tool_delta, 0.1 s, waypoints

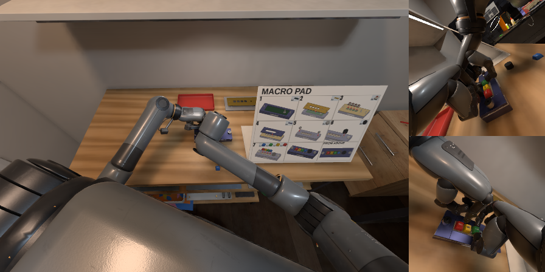R 38 567 397, 0 100 0, 22 0 98, 3, tips 16 31 107, 25 57 108, 6 45 64, -13 42 57. L -1 560 420, 41 91 5, -91 41 -10, 0, tips 23 -44 81, 24 -49 125, 6 -44 75, -13 -41 67. Head 22 56. Camera 595, 0 83 56, 100 0 0

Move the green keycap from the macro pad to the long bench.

R500500501500500499497t502504498i500495497m500500500r500500500 L500501503500500500500t500500500i500498500m500500500r500500500 E498500
